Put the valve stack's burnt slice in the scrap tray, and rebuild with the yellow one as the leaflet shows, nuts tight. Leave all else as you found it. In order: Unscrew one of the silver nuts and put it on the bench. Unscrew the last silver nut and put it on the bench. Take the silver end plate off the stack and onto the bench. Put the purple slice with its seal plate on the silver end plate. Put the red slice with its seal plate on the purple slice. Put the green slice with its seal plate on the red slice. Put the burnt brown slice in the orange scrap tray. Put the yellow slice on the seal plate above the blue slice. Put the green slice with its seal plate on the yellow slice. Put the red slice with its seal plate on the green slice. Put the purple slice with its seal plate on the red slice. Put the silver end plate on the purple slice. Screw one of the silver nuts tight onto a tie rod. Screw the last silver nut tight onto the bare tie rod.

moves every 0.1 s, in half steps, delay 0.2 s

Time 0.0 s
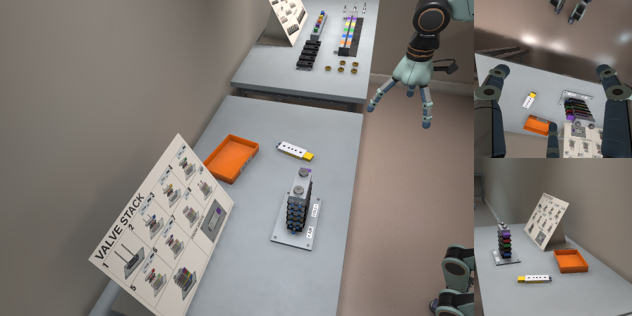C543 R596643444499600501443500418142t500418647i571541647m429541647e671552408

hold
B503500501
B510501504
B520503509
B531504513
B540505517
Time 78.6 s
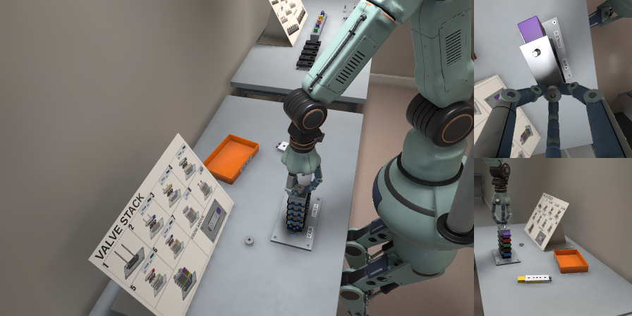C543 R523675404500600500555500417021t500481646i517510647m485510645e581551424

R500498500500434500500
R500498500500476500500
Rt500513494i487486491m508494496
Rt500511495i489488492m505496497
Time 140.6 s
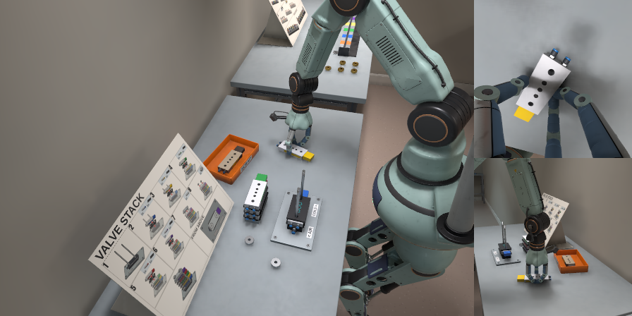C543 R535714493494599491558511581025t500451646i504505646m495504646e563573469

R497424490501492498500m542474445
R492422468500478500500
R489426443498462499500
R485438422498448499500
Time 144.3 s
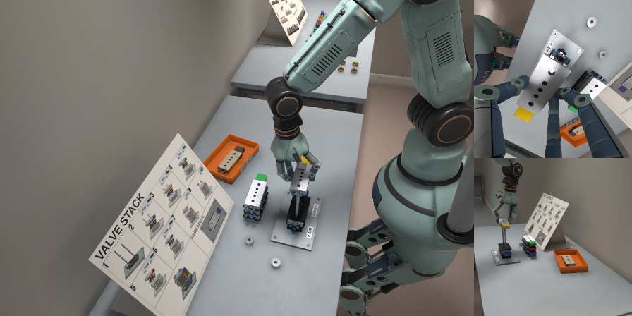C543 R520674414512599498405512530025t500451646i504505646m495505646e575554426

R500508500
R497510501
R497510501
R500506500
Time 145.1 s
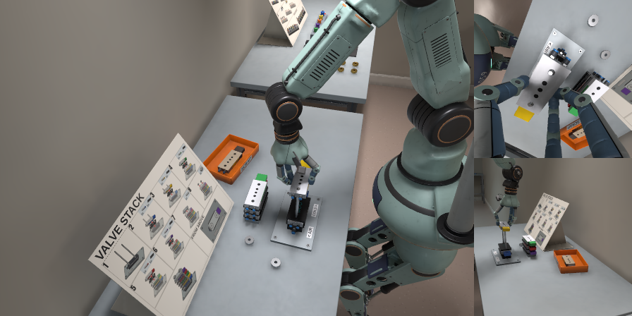C543 R520677414512599498406512530025t500451646i504505646m495505646e573554426

R503538499
R502548501
R500552500
R500552500499500497500
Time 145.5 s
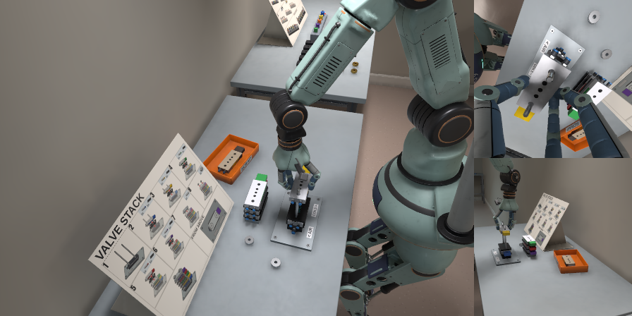C543 R520685414508600499405508530025t500451645i504505646m495505646e570556425

R500554500499500496500
R500552500
R500544500499500497500
R500534500
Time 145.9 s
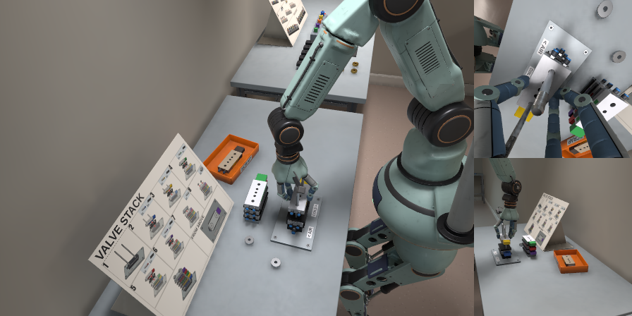C543 R520697414510599499405510530025t500451645i504505646m495505646e560562424

R502522501
R502514501
hold
R500502500
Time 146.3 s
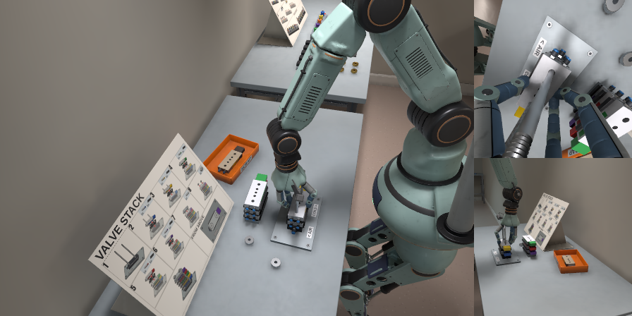C543 R520702414511599498405511530025t500451645i504505646m495505646e556565423

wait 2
Rt500504501i481486483m518487484
Rt500477499i508502500m493502500
R503502499t500472497
Rt500471494
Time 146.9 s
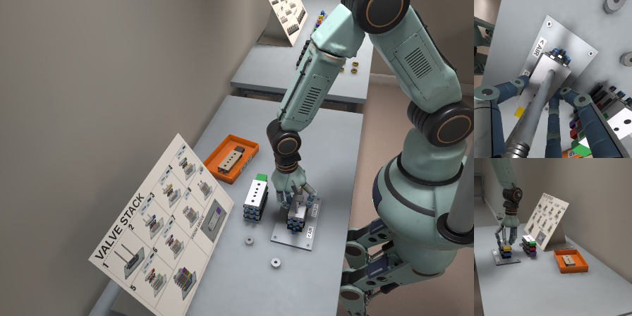C543 R520702414511599498405511530027t500448646i504504646m494504646e556565423

Rt500489499i507502502m495503502
R500500500t500505503i507501502m495502502
Rt500511504i508500502m496501502
Rt500509503i508500503m498500502
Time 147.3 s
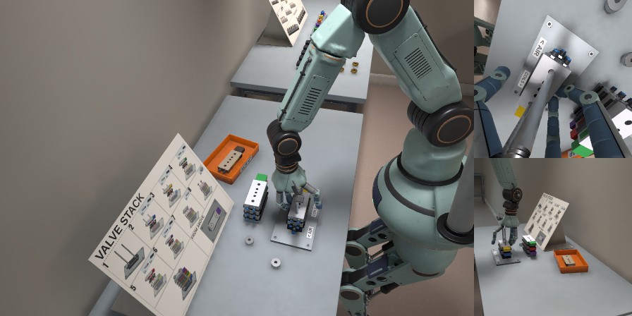C543 R520703414511599498405511530055t500421643i511507646m488507646e556565423

Rm500499501
Ri503500503m502498500
Rt500501500i501500502m503498499
Ri498500501m503498498
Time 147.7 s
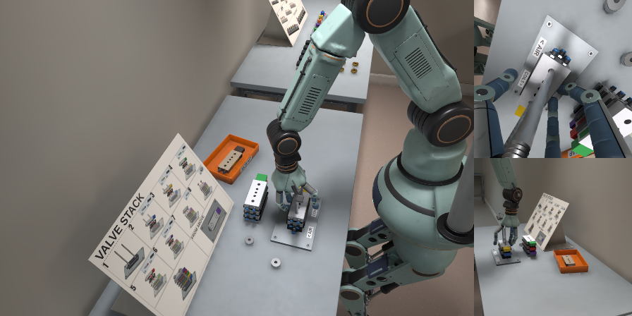C543 R520702414511599498405511531050t500431647i514507647m487507648e556565423

R502502501i497500500m501500499
R500494500i495501499m500501499
R499482502i494501497m498502500
R497458501i497500497
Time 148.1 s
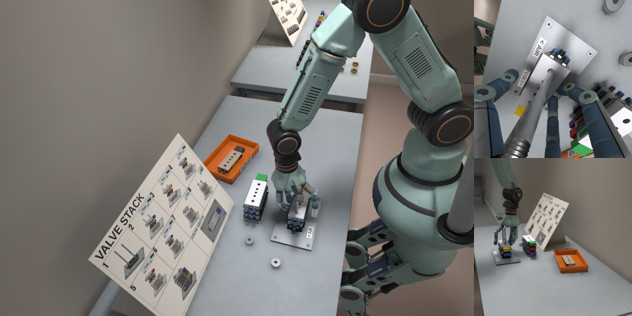C543 R520702414511599498405511530047t500432647i512507648m489506646e556565423

R498438499t500499500i501499499m499500500
R498424499t500498500i503500501
R496420501i503500501
R483434507t500498500i502500501
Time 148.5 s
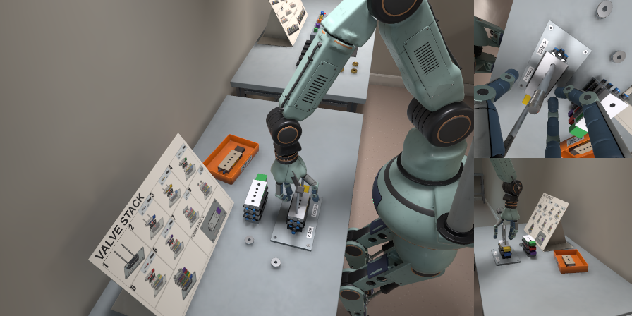C543 R520689414511599498405511530047t500431647i510507646m488507646e565559424

R468454512
R447484517499500502500m501500500
R430508524
R420526529501500504500
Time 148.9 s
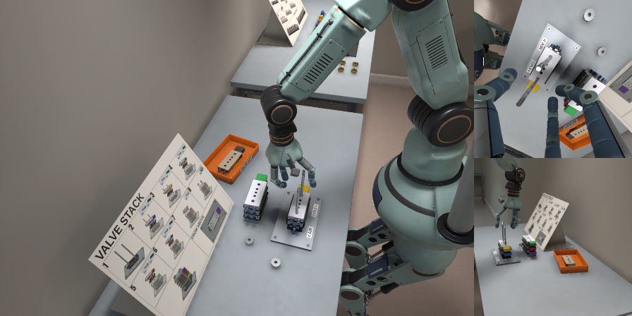C543 R513679416510599498405510530049t500429647i511507647m488507646e569557426

R416532527500500506500
R422530527500500506500
R430528524
R449520518501500504500
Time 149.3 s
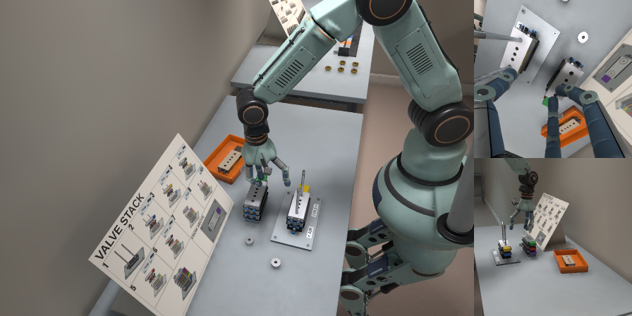C543 R496685422507600498405508530049t500429647i511507647m488507646e556565427

R466514511
R485506505
R496502501
hold
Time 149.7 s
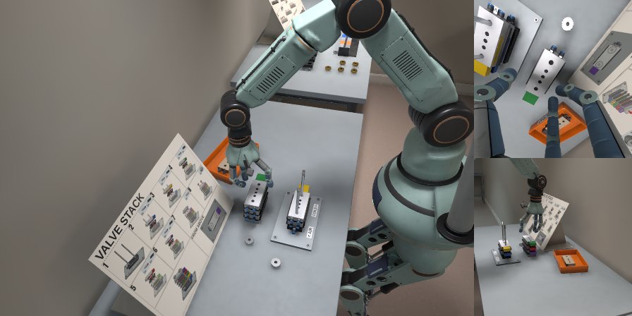C543 R488688425506600498405506530049t500429647i511507647m488507646e550570428

hold
hold
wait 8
R499512502
R499528502502502501500
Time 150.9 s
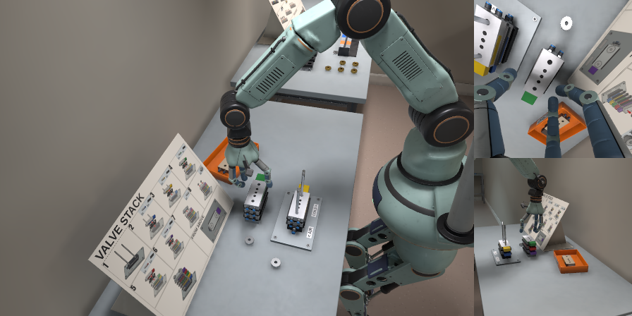C543 R488688425505600498405506530049t500429647i511507647m488507646e550570428

R500544500
R500554500
R499548502
R500534500499500502500
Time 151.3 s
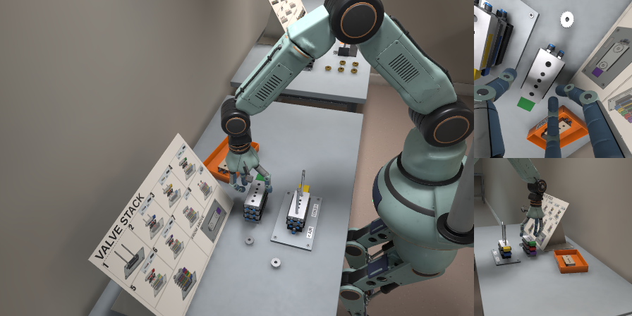C543 R488697425505600499405506531049t500429647i512507647m488507646e546574428

R500524500
R500518500
R500512500
hold
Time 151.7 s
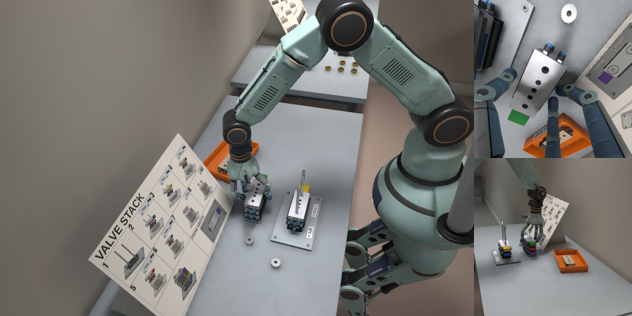C543 R488703425505600499405505531049t500429647i511507647m488507646e543577428

R500500500
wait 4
R500500500500498500500t500514500i496497500m504498500
hold
Rt500512500i495497500m504497500
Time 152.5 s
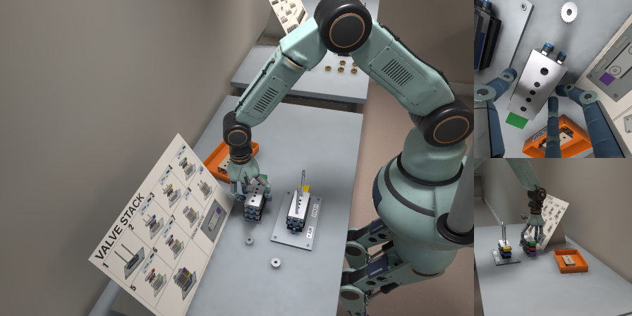C543 R488703425505600499405505531049t500430647i511507647m488507646e543577428

R502500501t500503500i495497500m500499500
R503500499t500505500i497498498m502498499
R503500499t500516499i487491490m513491491
R503500499t500527498i477484481m524485482
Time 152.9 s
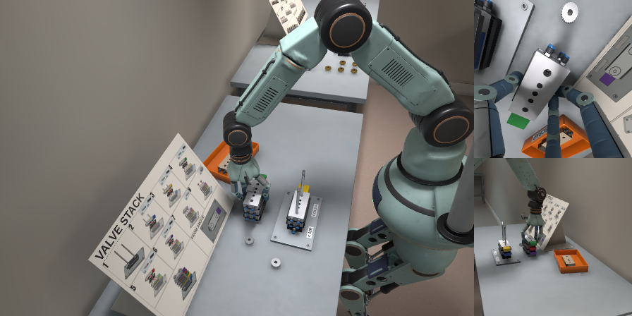C543 R488703425505600499405505530039t500439647i508506648m491506647e543577428

R503498499t500534495i473481474m529481474
Ri474481476m527482476
hold
Ri475481477
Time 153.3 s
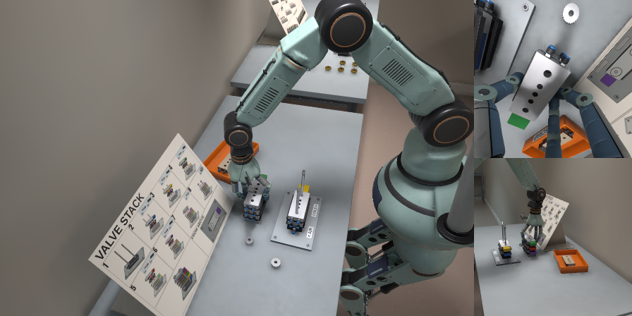C543 R488703425504600499405505530033t500442646i505506645m494506645e543576428

Rm526481476
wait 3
R500490500i476480477
R502476501
R503454499
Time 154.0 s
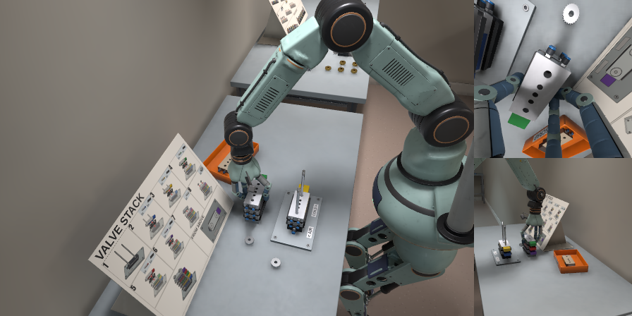C543 R488702425505600499405505530033t500442646i505506645m494506645e544576428

R507434498501500498500
R524418492
R543412486499500496500
R561416479500500494500
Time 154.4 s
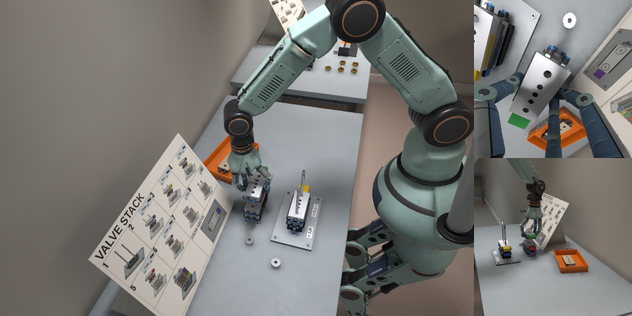C543 R491689424505600499405505530033t500442646i505506645m494506645e552568428

R575420476500502494500i477479477m525480476
R580424473500502494500
R577430474500502494500
R569446478500502494500
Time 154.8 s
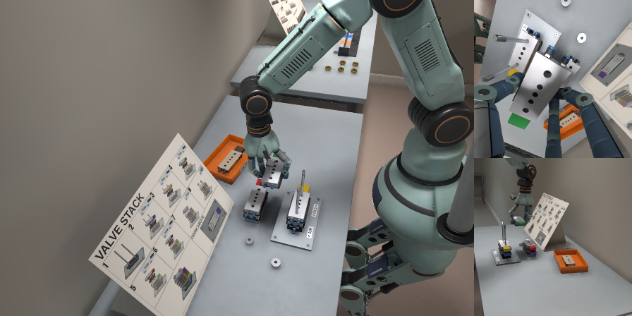C543 R506672419508600499405508531033t500442646i505505645m494505645e569557427

R557468482500500494500
R539502486
R524530492t500532495i477479478m525480477
R510536497
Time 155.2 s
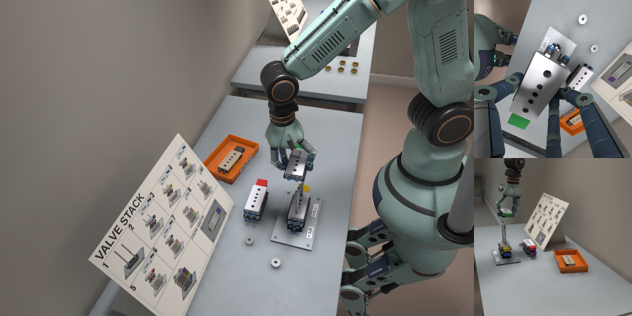C543 R519666415511599499406510532033t500442646i505505645m494505645e580552427

R503530499
R500516500
hold
Ri478479479m524481478
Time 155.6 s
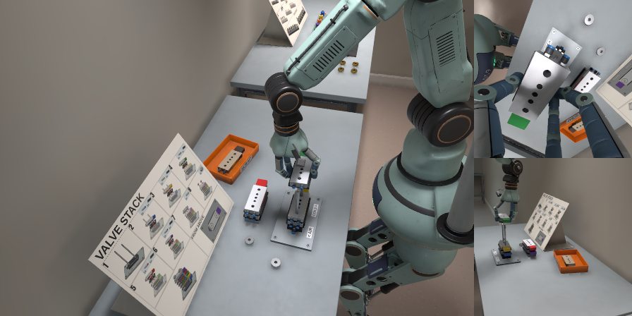C543 R520672415511599499406511532033t500441646i505505645m495505645e577553426

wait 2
R500502500501502498500i473482475m526483476
R500506500499504497500
R500508500498504499500
R500508500
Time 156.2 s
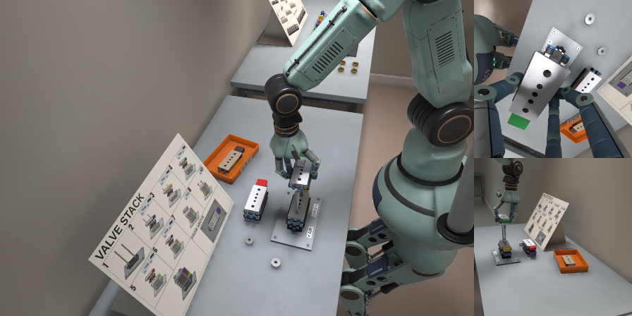C543 R520672415512599499406512533033t500442646i505506645m495505645e576553426

R502510501500502500500
R502510501
R500508500
R500508500
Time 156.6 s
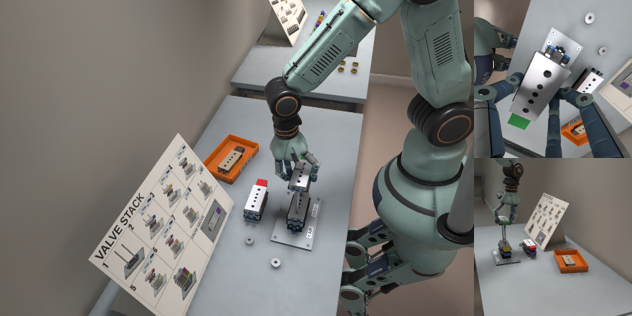C543 R520675415512599498407512534033t500442646i505506645m495506645e575554426

R500510500
R500510500
R500510500
R498510499
